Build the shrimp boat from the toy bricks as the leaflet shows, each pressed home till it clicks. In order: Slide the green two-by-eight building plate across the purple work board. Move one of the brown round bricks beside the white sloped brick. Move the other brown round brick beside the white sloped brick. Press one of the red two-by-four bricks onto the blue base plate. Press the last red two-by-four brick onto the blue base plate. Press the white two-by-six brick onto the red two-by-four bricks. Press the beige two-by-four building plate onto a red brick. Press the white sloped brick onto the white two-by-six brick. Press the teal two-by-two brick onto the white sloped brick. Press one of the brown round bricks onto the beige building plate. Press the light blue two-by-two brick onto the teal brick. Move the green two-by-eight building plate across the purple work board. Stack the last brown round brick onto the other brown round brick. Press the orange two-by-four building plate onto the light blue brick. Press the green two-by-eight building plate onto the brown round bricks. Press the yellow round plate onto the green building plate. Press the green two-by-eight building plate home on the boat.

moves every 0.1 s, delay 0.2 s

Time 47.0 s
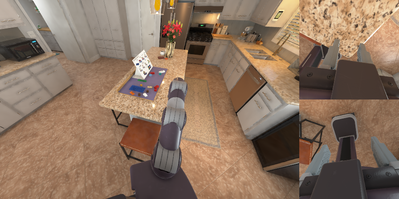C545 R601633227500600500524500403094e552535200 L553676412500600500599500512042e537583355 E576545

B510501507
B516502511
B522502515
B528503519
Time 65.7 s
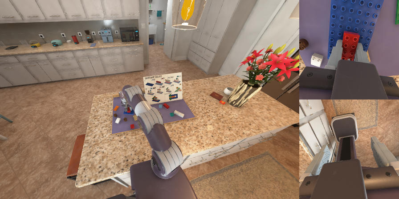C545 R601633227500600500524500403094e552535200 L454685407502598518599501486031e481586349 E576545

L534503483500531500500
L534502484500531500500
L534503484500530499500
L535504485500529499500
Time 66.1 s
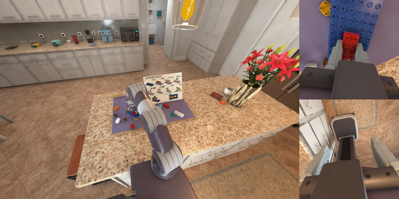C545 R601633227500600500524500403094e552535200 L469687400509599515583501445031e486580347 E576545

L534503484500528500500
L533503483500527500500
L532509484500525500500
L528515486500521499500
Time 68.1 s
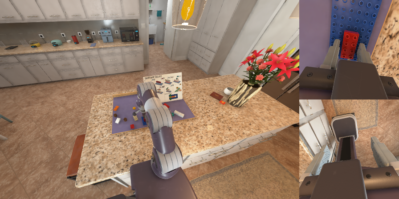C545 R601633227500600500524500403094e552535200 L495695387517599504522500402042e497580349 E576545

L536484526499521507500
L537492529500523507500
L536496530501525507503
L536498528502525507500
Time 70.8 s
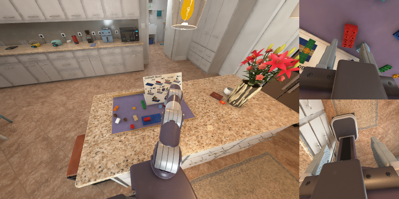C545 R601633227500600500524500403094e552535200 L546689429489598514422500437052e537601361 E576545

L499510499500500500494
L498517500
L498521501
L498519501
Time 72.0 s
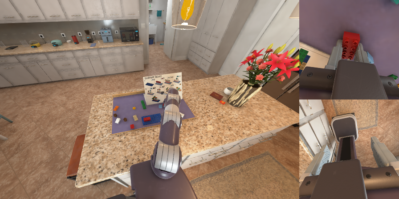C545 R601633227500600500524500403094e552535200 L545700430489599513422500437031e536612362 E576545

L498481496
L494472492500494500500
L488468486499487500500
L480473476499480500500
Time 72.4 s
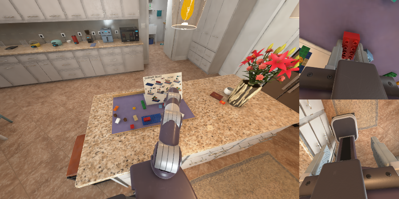C545 R601633227500600500524500403094e552535200 L545697429489598514422500437031e536607361 E576545

L473483468499475500500
L469492464499471500500
L468498464499470500500
L468499464499469501500
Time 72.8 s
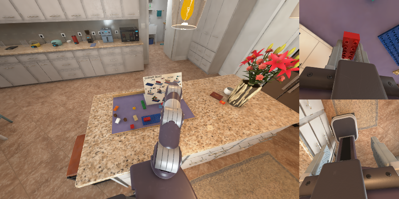C545 R601633227500600500524500403094e552535200 L539687423487598512438501422031e533591358 E576545

L469498464499469501500
L469498463499470500500
L469500463499471500500
L470502466499476500500
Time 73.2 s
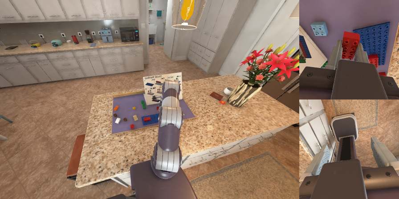C545 R601633227500600500524500403094e552535200 L524686407483598504482501402031e527582354 E576545

L473504471499481500500
L481506479499488500500
L489508487499494501500
L495507494
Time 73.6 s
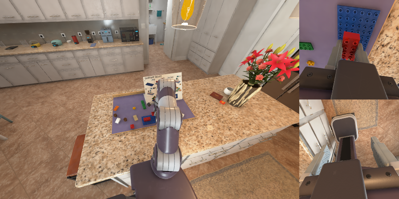C545 R601633228500600500524500403094e552535200 L512687393484599498518500402031e520576351 E576545

L499506497
hold
hold
hold
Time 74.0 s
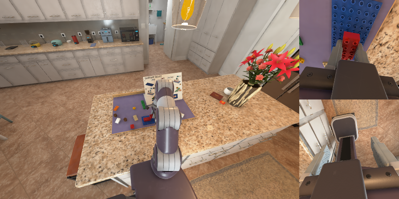C545 R601633227500600500524500403094e552535200 L509690390483598496523500403031e518578351 E576545

L503503500
L505508501
L504512500501501500500
L501514500
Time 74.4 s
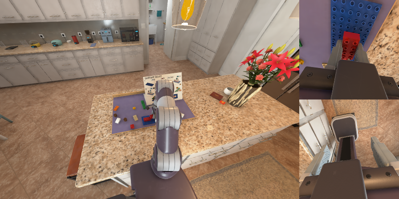C545 R601633228500600500524500403094e552535200 L510692390483598496523500403031e519579352 E576545

L499511499
L499507499
L498503498
hold
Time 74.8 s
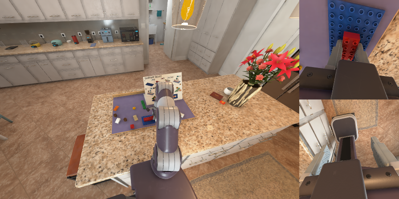C545 R601633227500600500524500403094e552535200 L510697390483598496522500402031e519583353 E576545

L498499497
L498500497
hold
hold
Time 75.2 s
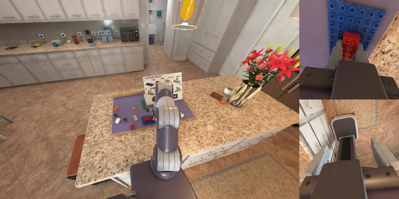C545 R601633227500600500524500403094e552535200 L510698390483599497522501402031e519583353 E576545

L498500500
L498500501
L498500502
L498500502500500500500
hold
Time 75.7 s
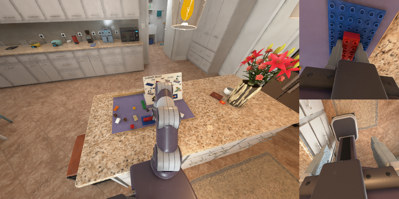C545 R601633228500600500524500403094e552535200 L509698391483599496522500402031e519584354 E576545

L500501501
L501502500
L501504499
L500509499
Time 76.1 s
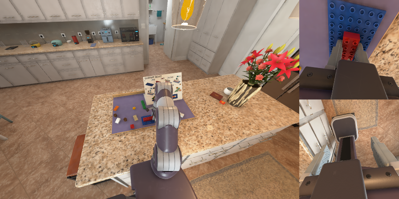C545 R601633228500600500524500403094e552535201 L509698391483599496522499402031e518584354 E576545

L500514498
L500514498
hold
L501507498
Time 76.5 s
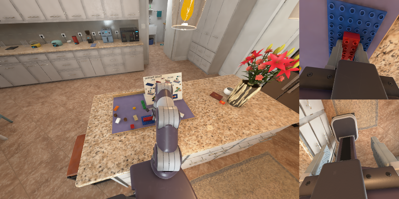C545 R601633228500600500524500403094e552535201 L509699392483598497522501402031e519585355 E576545

L502503498
L502502498
hold
hold
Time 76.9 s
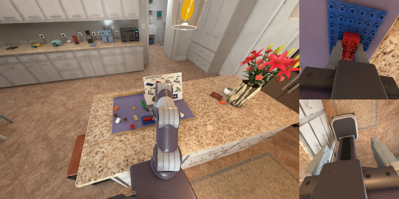C545 R601633228500600500524500403094e552535201 L510699391483598497522501402031e519584355 E576545

L501499499500500500500
hold
hold
hold
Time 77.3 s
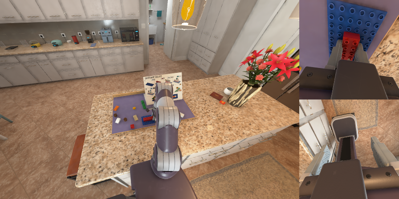C545 R601633228500600500524500403094e552535200 L510699391483598497522501402031e519584354 E576545

hold
L500499499500500500515
L500499499500500500511
hold
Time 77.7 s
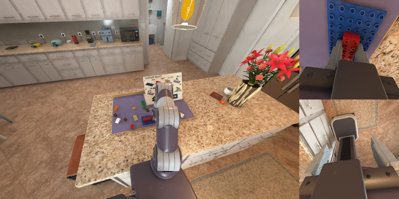C545 R601633227500600500524500403094e552535200 L510699391483598497522501402031e519584354 E576545

hold
L500497499
L500490499
L503482500499501499500
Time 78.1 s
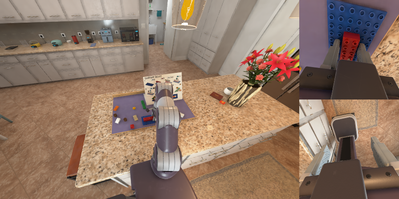C545 R601633227500600500524500403094e552535200 L510699391483598497522501402042e519584354 E576545

L512473503499505498500
L525469507500510498503
L539476510501516497500
L548487511500520496505
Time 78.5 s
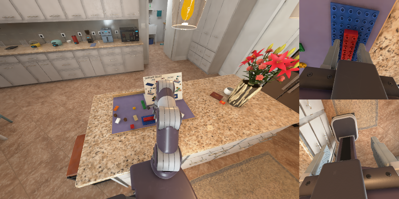C545 R601633227500600500524500403094e552535200 L513690392484599497517500401042e520579352 E576545

L553494513500521495500
L555497512500522495500
L553498511499523495500
L553497510499524495504
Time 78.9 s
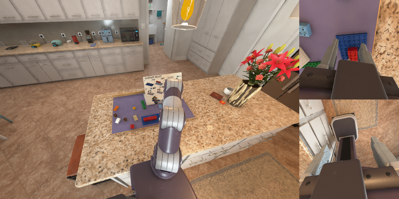C545 R601633228500600500524500403094e552535200 L534685397489599501489500401048e529576350 E576545

L553496511499523495500
L553496511499521495500
L549500509498517495500
L542503507499513496500
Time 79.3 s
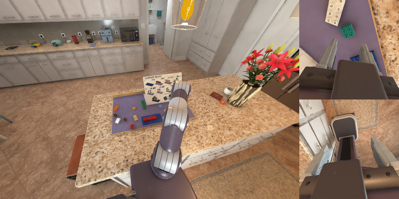C545 R601633227500600500524500403094e552535200 L556684402496600501457499410052e540580351 E576545

L529506505500508498500
L516508503
L505508501
L500506499
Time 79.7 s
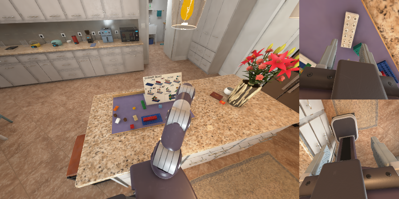C545 R601633227500600500524500403094e552535200 L571686405499600500442499418052e547588352 E576545

L499503499500500499500
L499500499
hold
hold
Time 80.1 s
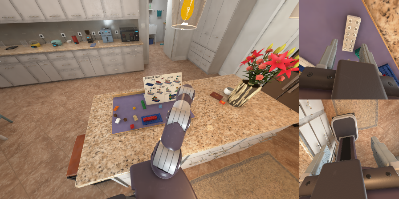C545 R601633227500600500524500403094e552535200 L572688405500600500442500418052e549591353 E576545

L499503498500500500503
L498509498500500500494
L498517498
L498522497
L499519497
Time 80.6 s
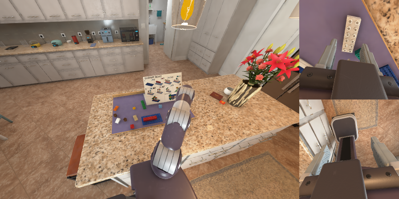C545 R601633227500600500524500403094e552535200 L572690405500600500442500418045e549592354 E576545

L499513498
L499507499
L499503499501500500460
L499500499501500500460
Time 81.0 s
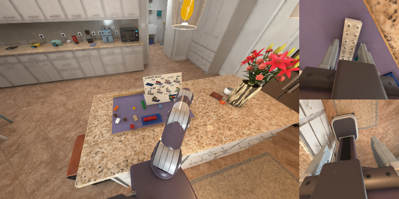C545 R601633227500600500524500403094e552535200 L572699404500600499442499418046e549598354 E576545

L499499498500500500469
hold
L499497499
L499490499
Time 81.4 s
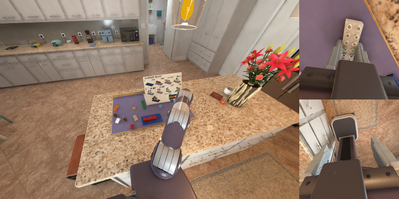C545 R601633227500600500524500403094e552535200 L572700404500600500442500418031e549599355 E576545

L497480498
L488470496500496500500
L476465494500490500500
L461472490500485500500
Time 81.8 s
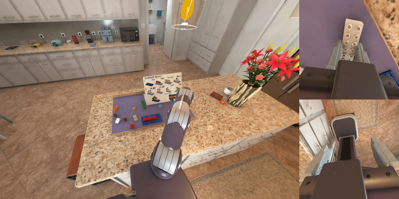C545 R601633227500600500524500403094e552535200 L571695404500600500443500418031e548595354 E576545

L450483488499482500500
L447492486499479500500
L448496486499477501500
L448499486499477501500
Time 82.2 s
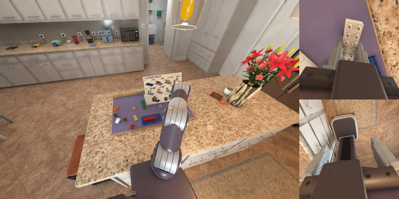C545 R601633228500600500524500403094e552535200 L554685401501600500463501407031e540582352 E576545

L446500485500477501500
L443498486500477500500
L442496486499479500500
L445497488499482501500
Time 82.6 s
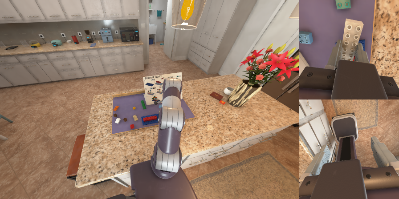C545 R601633227500600500524500403094e552535200 L532685395500600501496501400031e527575350 E576545

L453500490500485501500
L467504493500491501500
L481508495500496501500
L492509496500498501500
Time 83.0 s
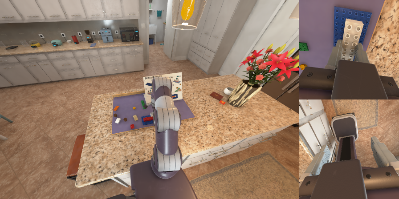C545 R601633228500600500524500403094e552535200 L511684391501600500520500402031e515572348 E576545

L498506497
L500503498
hold
hold
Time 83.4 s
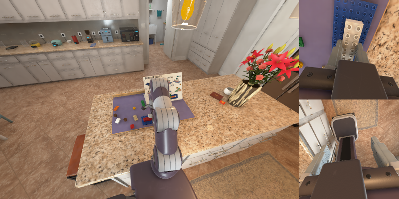C545 R601633227500600500524500403094e552535200 L508688390500600500522500403031e512574349 E576545

hold
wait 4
L501505499
L501511499
L501512499
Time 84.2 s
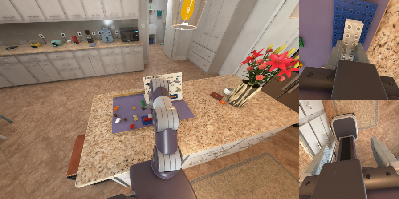C545 R601633227500600500524500403094e552535200 L508688390500600500522500403031e512574349 E576545

L501508499
L502504498
L502501499500501500500
L502501500
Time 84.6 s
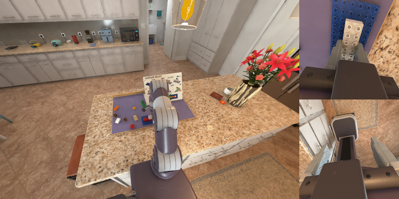C545 R601633227500600500524500403094e552535200 L508693390500600500522500403031e512578350 E576545

L500501501
L499501500
L497501499
L498501498
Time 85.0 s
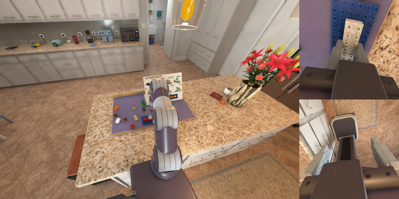C545 R601633228500600500524500403094e552535201 L508693391500600499522500402031e512578351 E576545

L499500496
L501500495
L503500495
L504500498
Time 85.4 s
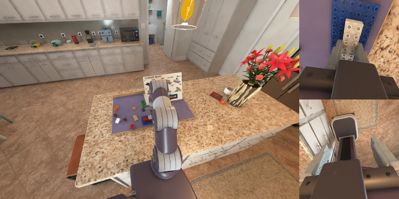C545 R601633228500600500524500403094e552535200 L508693390500600500522500402031e511578350 E576545

L504501500
L501502501
L499504500
L499509500
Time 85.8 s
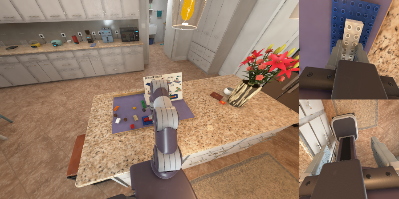C545 R601633228500600500524500403094e552535201 L509693390500600500522500402031e513578351 E576545

L499514499
L499515499
hold
L500508500
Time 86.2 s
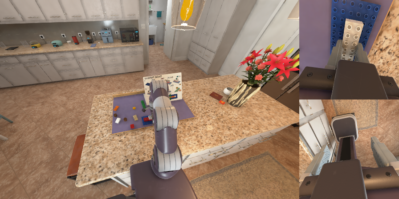C545 R601634228500600500524500403094e552535202 L508694391500600501522501402031e512579353 E576545

L500504500
L500503500
hold
hold
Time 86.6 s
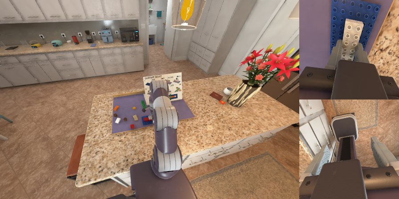C545 R601633228500600500524500403094e552535201 L509694391500600500522500402031e512579352 E576545

L500500500500500500500
hold
hold
hold
L500499499
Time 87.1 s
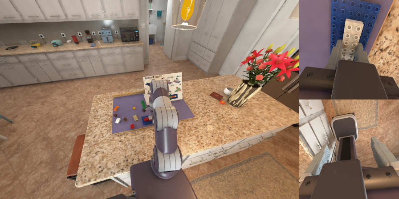C545 R601633228500600500524500403094e552535200 L509694390500600500522500402031e512578351 E576545

hold
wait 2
L500499499500500500515
L500499499500500500511
hold
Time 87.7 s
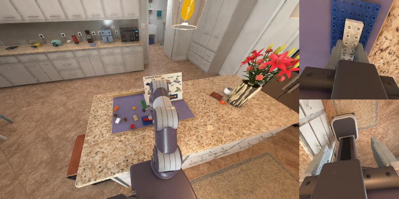C545 R601633228500600500524500403094e552535200 L509694390500600500522500402031e512578351 E576545

L500494499
L499487499
L494479500500493500500
L487473501500483500503
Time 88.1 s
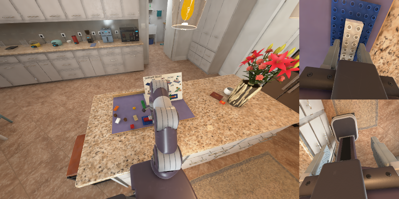C545 R601633227500600500524500403094e552535200 L509693390500600500522500402042e512578350 E576545

L479475502500473500500
L473485503499466500500
L471494503499463500500
L471498504500463500503
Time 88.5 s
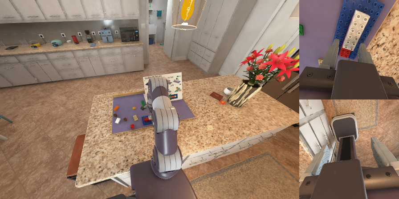C545 R601633227500600500524500403094e552535200 L504683391500600501543500410045e509572347 E576545

L473500503500463500500
L473501502500463500500
L473500501500463501500
L472500501500463501504
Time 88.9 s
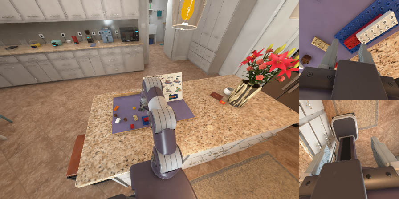C545 R601633227500600500524500403094e552535200 L492682393501600500584499446048e503573347 E576545

L472502501500463500500
L471502502500463500500
L471503503500467501500
L472504502500472501500
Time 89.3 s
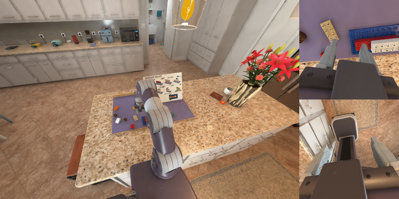C545 R601633227500600500524500403094e552535200 L480683394501600500600499498052e496576348 E576545

L477506501501480501500
L484507501501489500500
L492507500500496500500
L497507499
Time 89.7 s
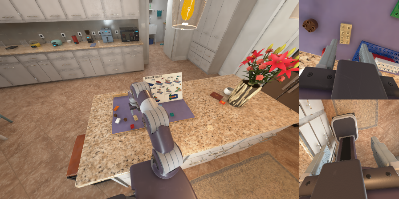C545 R601633227500600500524500403094e552535200 L468685395500600500592500539052e489581348 E576545

L500504499
hold
hold
hold
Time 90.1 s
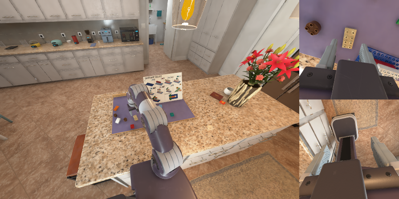C545 R601633227500600500524500403094e552535200 L466688395501600500591500542052e488584349 E576545

hold
L500506499500500500503
L501513499501500500494
L501522498
